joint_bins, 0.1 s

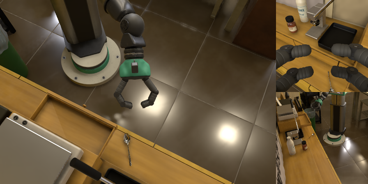R joints -13 84 84 -41 -38 138, 891 94 374, 86 -21 -47, -24 -97 0, 26, tips 18 -21 130, 18 21 130, -18 21 130, -18 -21 131. Torso joints 891. Camera 1144 6 1110, -38 13 -92, 31 95 1

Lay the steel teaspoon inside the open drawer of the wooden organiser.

128 128 128 128 128 128 52 128 128 128 128 128 128 128 128 128 128 128 128 122
